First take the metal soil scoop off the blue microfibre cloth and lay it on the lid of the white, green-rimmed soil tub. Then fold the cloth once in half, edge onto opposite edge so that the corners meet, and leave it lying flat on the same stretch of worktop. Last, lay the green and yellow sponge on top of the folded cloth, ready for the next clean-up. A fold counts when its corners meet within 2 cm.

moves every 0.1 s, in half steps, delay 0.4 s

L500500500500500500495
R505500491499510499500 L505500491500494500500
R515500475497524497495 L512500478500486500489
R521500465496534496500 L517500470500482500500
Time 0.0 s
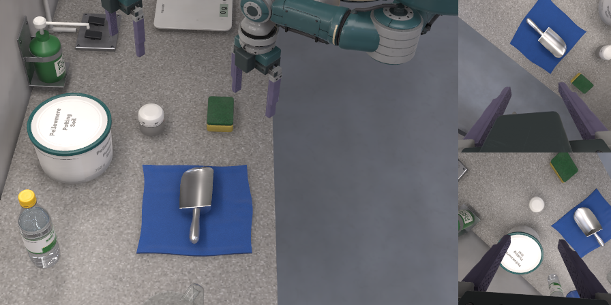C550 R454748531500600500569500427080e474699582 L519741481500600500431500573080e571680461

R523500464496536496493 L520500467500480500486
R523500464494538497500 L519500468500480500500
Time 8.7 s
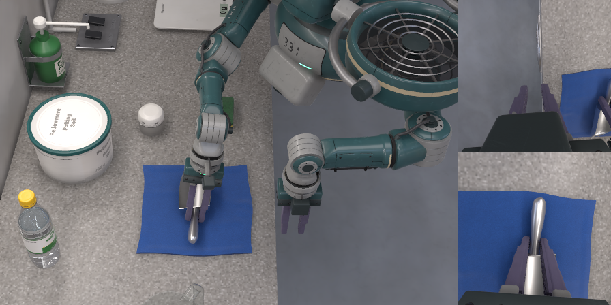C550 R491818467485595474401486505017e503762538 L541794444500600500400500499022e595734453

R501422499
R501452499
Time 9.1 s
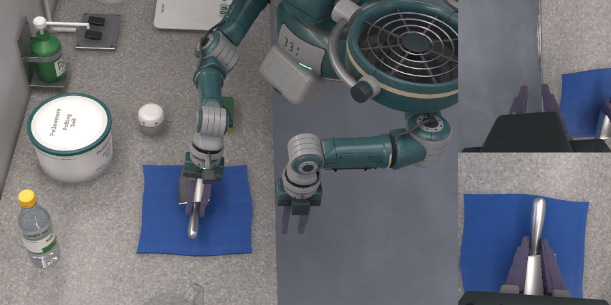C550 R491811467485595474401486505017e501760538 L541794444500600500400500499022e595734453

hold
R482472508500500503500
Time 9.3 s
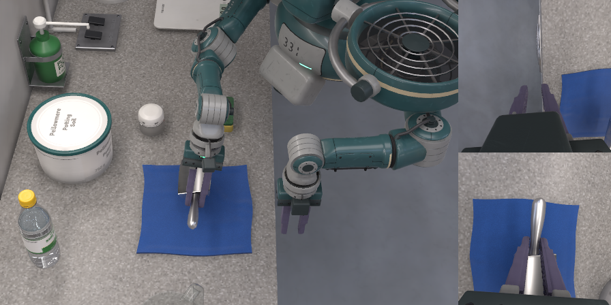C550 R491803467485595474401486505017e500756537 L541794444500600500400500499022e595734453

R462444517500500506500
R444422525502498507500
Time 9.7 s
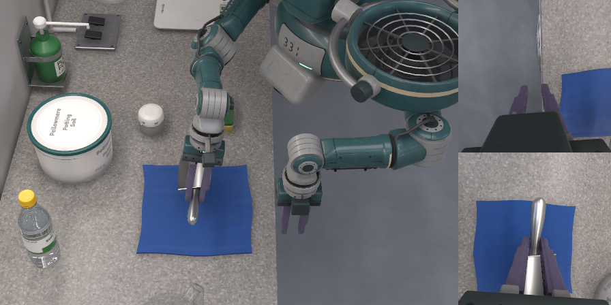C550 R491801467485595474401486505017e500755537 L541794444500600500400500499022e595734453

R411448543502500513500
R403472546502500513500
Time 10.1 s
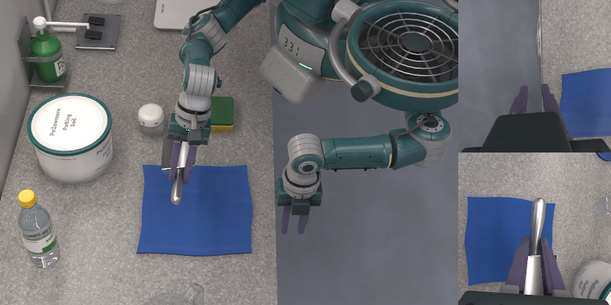C550 R480787472480595474402481504017e494748540 L541794444500600500400500499022e595734453

R393504551502498515500
R396504550499500516500
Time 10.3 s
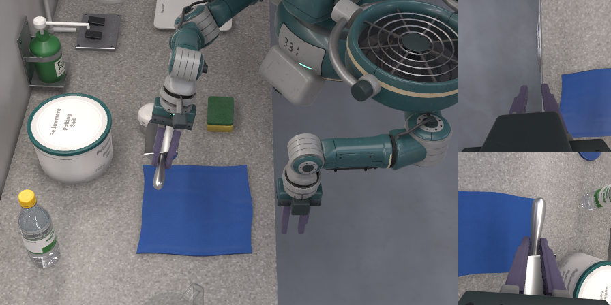C550 R471781476476594474403477504017e490745543 L541794444500600500400500499022e595734453

R396504550499500516500
R394504549502500515500
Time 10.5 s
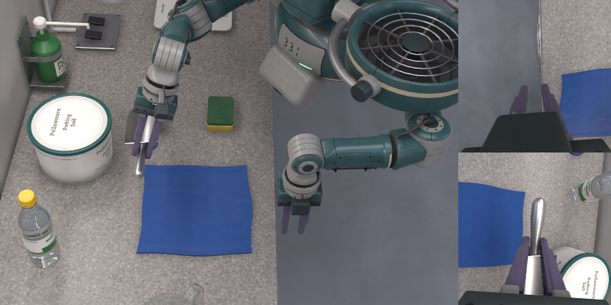C550 R460779481472593474404472504017e486744547 L541794444500600500400500499022e595734453

R398504548502500515500
R412512541501500514500
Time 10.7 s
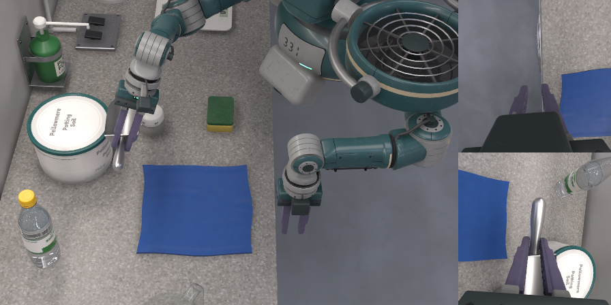C550 R449780486467591475406467503017e483744552 L541794444500600500400500499022e595734453

R432522532500500511500
R461532518
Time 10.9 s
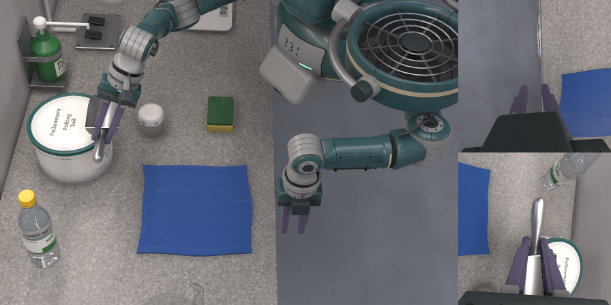C550 R438780492463589474408462503017e480745556 L541794444500600500400500499022e595734453

R487534505
R499524499
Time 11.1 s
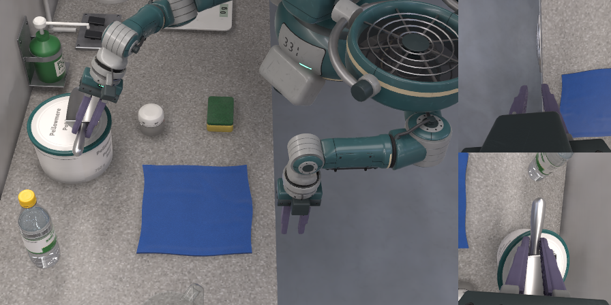C550 R427781497458587475410457503017e479744558 L541794444500600500400500499022e595734453

hold
hold
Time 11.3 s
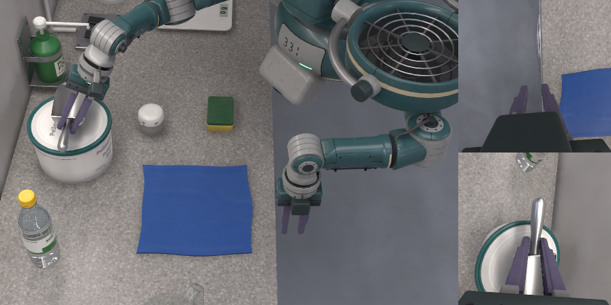C550 R419783501455586475411454502017e478744560 L541794444500600500400500499022e595734453

hold
R501500499500500500517 L475516504
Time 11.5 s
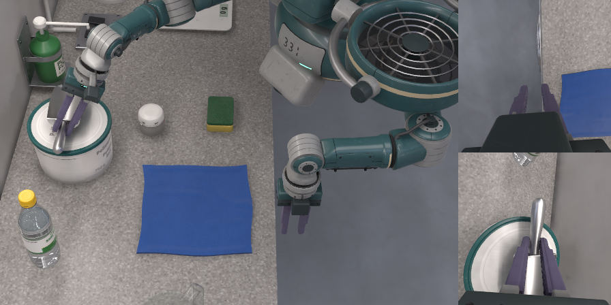C550 R418787501454585475412453502017e478746560 L541794444500600500400500499022e595734453

R501494499 L449532507
R500470497 L430544511
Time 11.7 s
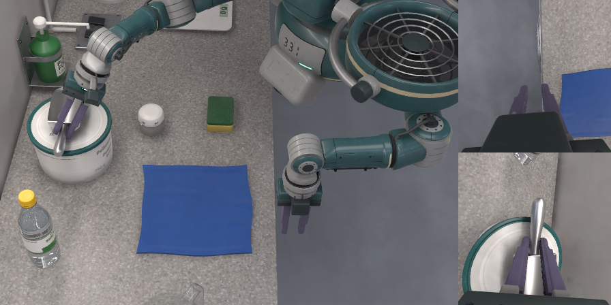C550 R417788501454585475412453502017e478746560 L541794444500600500400500499022e595734453

R505446491 L427548511
R532450492501500496500 L430546511499502501500
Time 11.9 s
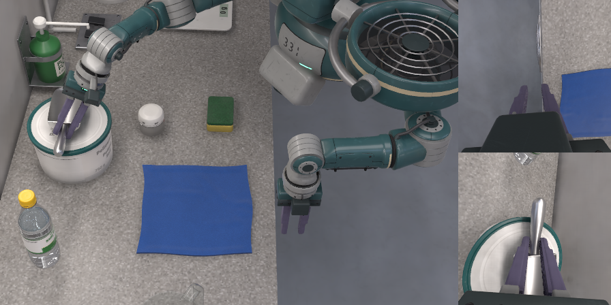C550 R418788501454585475412453502017e478746560 L540795444500600500400500499022e595734453

R565470498504500490500 L439538509
R589500507507500487500 L465522506
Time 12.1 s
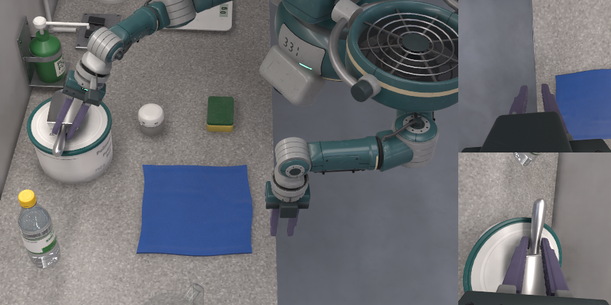C550 R418787501454585475412453503025e478746560 L534799445500600501400500499022e590736454

R605524510509500484497e495536520 L486508501
R612538512509502484500
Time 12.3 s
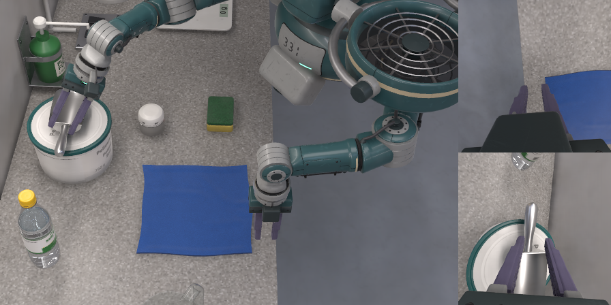C550 R419781500454585475412453502034e479743559 L526804446501600501400501499022e582738455

R609540512509502484500
R609540512509502481495
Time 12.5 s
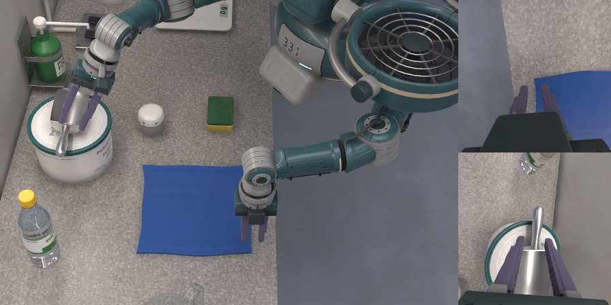C550 R427778500457587476410456502034e478743560 L520808447501600501400501499022e575741458

R612540512509500481500e500510506
R614538510509500481500e497496506
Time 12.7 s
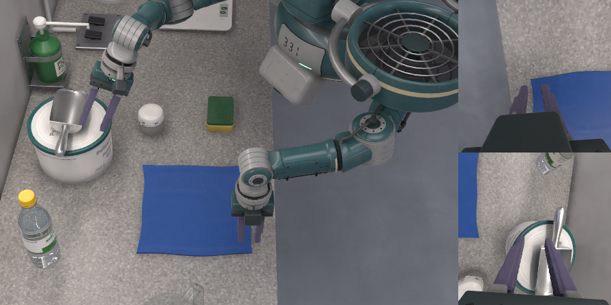C550 R438781501462590479408461500034e477746563 L520808447500600500400500499022e573741459

R611538513509502481500e497488500
R611538513509502481500e501488490
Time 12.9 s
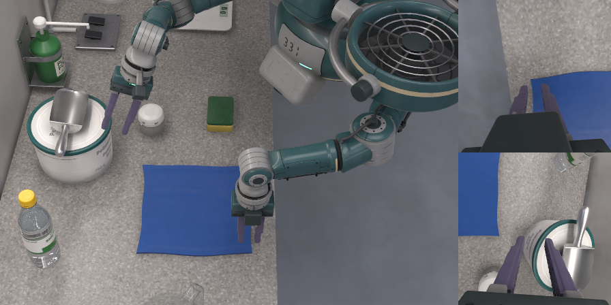C550 R449785502466592482406465500029e477750564 L520808447500600500400500499022e573741459

R612538512509502481496e502488489
R612538512508500483500e505490483
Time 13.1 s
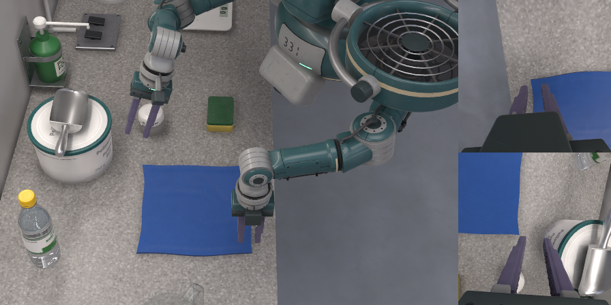C550 R461789503472595484404471499029e477752564 L520808447500600500400500499022e573741459

R612538512508500483500e510498474
R612536512509502481500
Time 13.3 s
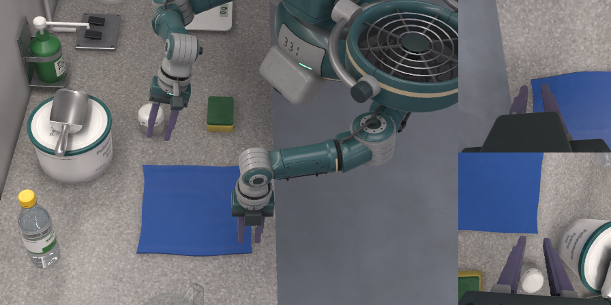C550 R472793504477597487403477499029e477751564 L520808447500600500400500499022e573741459

R612536512509502481500
R612536512508502483500
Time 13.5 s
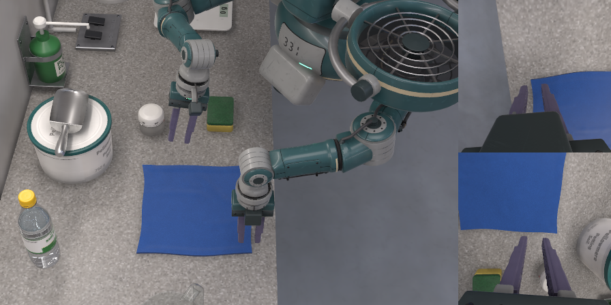C550 R484797505482598490402482499025e477749563 L520808447500600500400500499022e573741459

R605534510508500486497
R565520506507500490500
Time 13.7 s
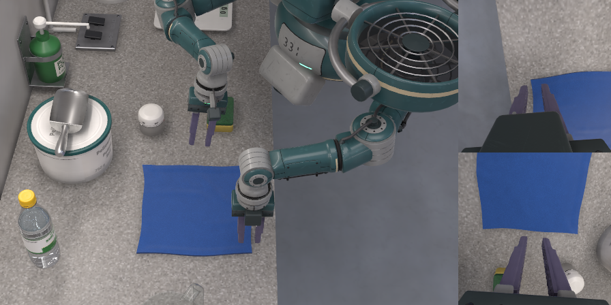C550 R495801506488599493401488499025e478749561 L520808447500600500400500499022e573741459

R526506502
hold
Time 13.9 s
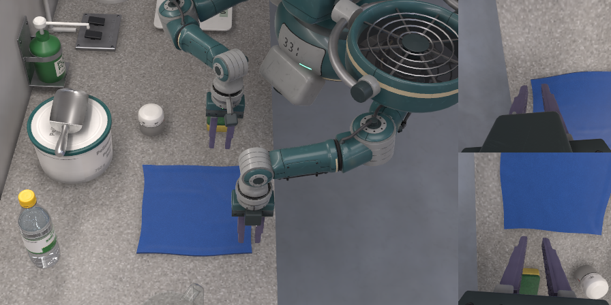C550 R507804508494600496400494499025e480752557 L520808447500600500400500499022e573741459

R500500500499500499500
hold
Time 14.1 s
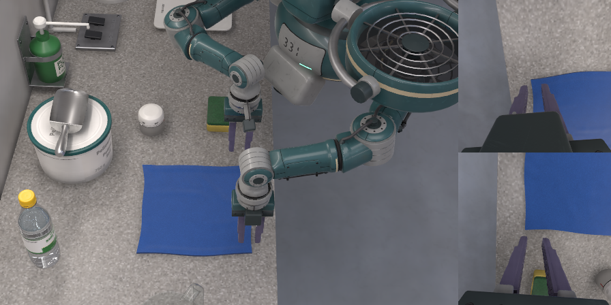C550 R517808509498600499400498499025e484755553 L520808447500600500400500499022e573741459

hold
hold
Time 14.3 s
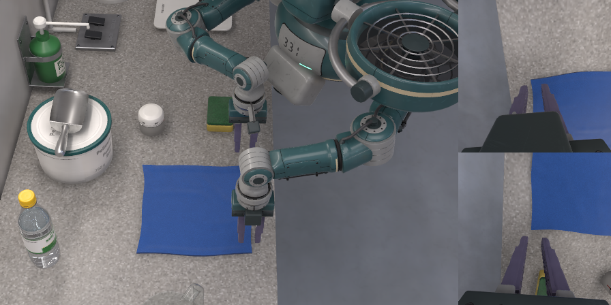C550 R519808509499600500400499499022e485756552 L520808447500600500400500499022e573741459

R498522493 L500522506
R498544487 L502544513
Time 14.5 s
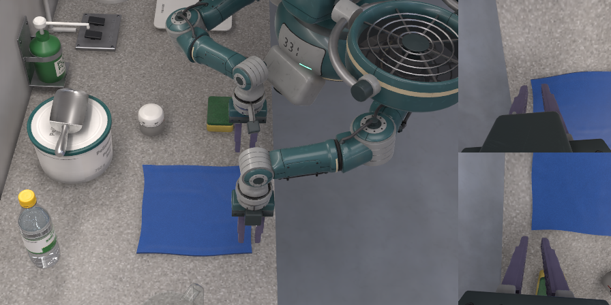C550 R519808509500600500400500499022e485756552 L520808447500600500400500499022e573741459

R500556489 L502556515
R500554489 L502554513
R500546492 L500546506
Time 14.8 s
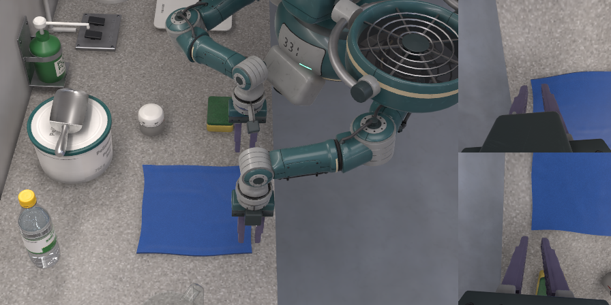C550 R519808509500600499400500499022e485756552 L520808447500600500400500499022e574741459

R500532497 L500532503
R500518500 L500518500
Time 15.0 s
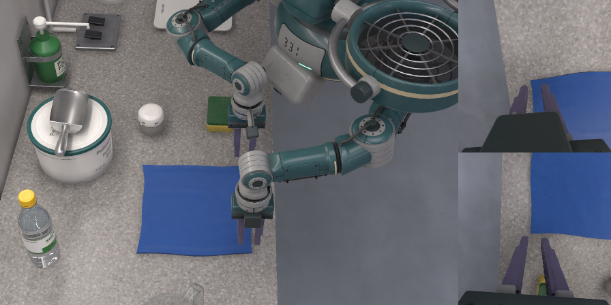C550 R518812507500600500400500499022e486758552 L520812448500600500400500499022e573744459

R500510500500500500490 L500510500499500499494
R499510501 L499510501
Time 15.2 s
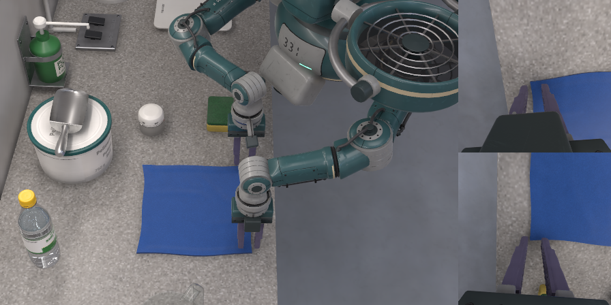C550 R518818506500600500400500499022e487760552 L520818449500600500400500499022e573746460

R493510502500500500490 L496510502500500500478
R490510502 L493510502
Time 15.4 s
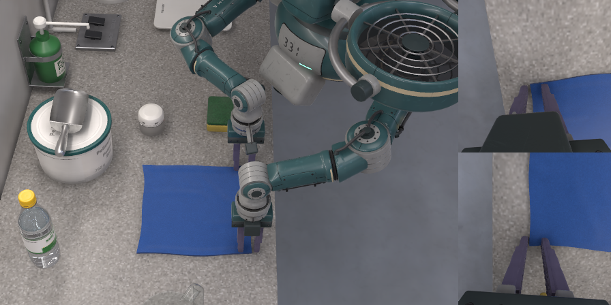C550 R518821506500600500400500499021e487762552 L520821450500600500400500499022e573748460

R496510502500500497494 L499510501
R497510503500500497494 L503510503
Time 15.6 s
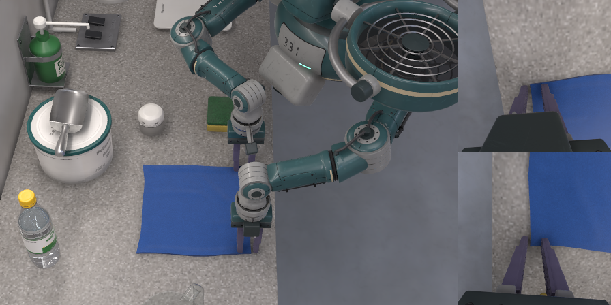C550 R518821506499600500400499499021e487762552 L520821449500600500400500499022e573748460

L503510503500500497500
hold
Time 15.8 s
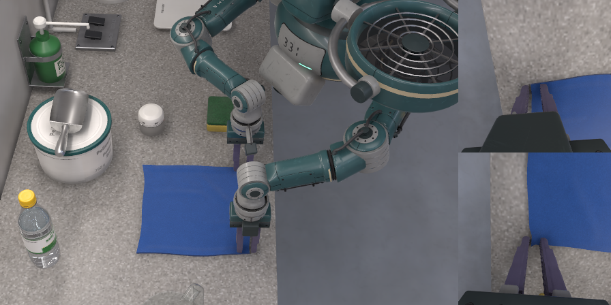C550 R517821505499600499400499500013e487762552 L518821449499600500400499499015e572748460

hold
hold
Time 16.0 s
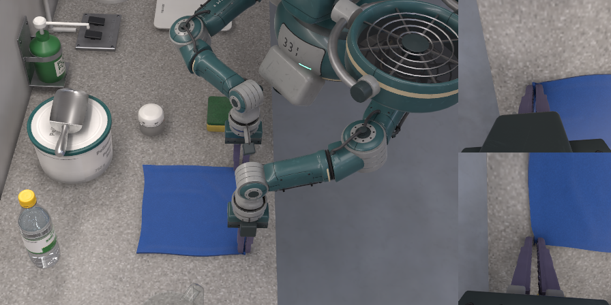C550 R516821505499600499400499499005e487762552 L518821449499600500400499499003e571748461

hold
R502506504 L504506501
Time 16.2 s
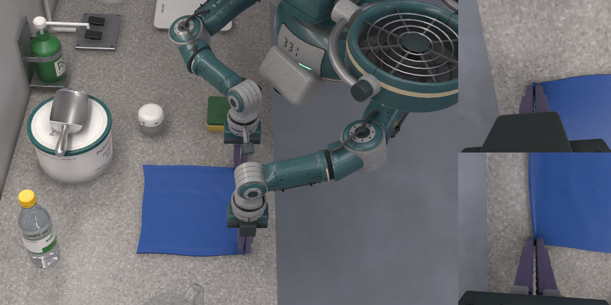C550 R516821505499600499400499499003e487762553 L518821449499600500400499499003e571748461

R502500504 L501500501
R493484504 L493482502500500500500
R480462504 L479462502497500503500
R459444500 L459444500493500513500
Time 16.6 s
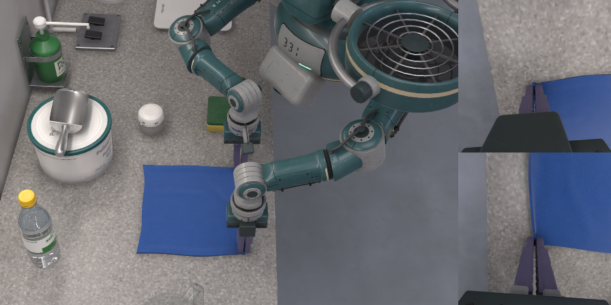C550 R516821505499600499400499499003e487762553 L518821449500600500400500499003e571748461

R443440499 L443438499490500523500
R435440500 L435440500487500529500
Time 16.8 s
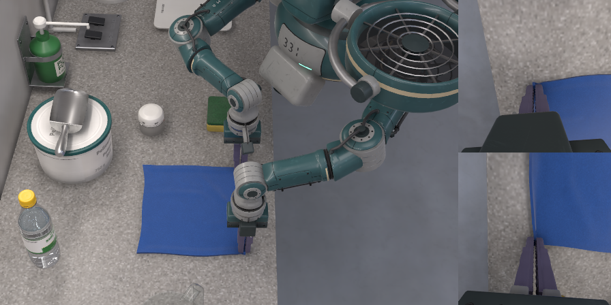C550 R516821505500600499400500499003e487761553 L518821449500600500400500499003e571748461

R432440500 L432440500487500529500
R432440500 L431438498486500530500
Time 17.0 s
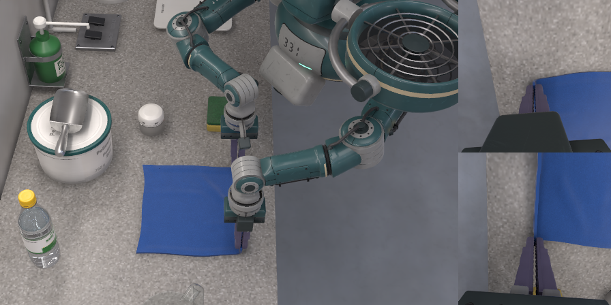C550 R514816506500600499400500499003e485760553 L515816450498600498400498499003e570747461

R433442498 L432440500486500530500
R435444500 L435442500487500529500
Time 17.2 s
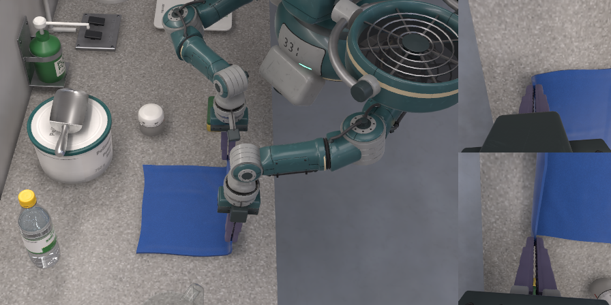C550 R507810506500600499400500499003e483756555 L508810449489599494401489499003e570744461

R442450501e490454510 L442448501490500526500
R465468500 L465468500492500517500
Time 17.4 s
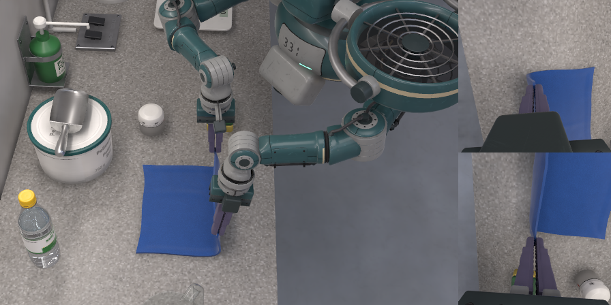C550 R500803506500600499400500499003e481752557 L501803449479597489402479500002e569741461

hold
hold
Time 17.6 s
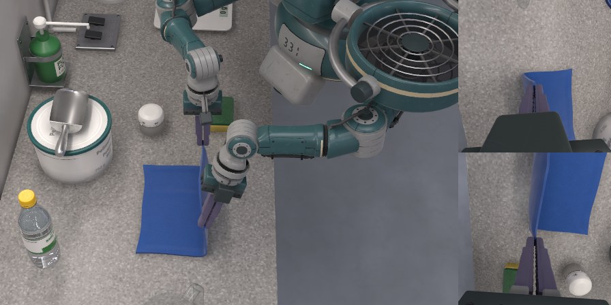C550 R493797505500600499400500499003e479748559 L494797449468594484405468502002e569739462

hold
L500500500
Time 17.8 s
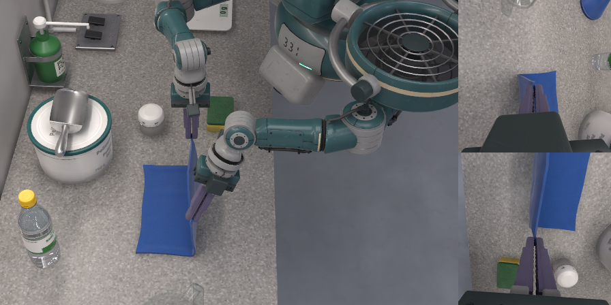C550 R487792505500600499400500499003e478744560 L489792449460590481408460503002e568737462

hold
hold
